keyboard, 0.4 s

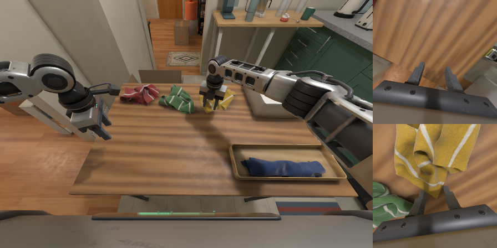R 118 456 442, 0 100 -1, 92 -1 -40, 43. L -271 356 232, 0 100 0, 32 0 -95, 50. Base. Head 0 54. Camera 1338, 0 81 58, 100 0 0

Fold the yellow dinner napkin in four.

R> a2 f11 q1
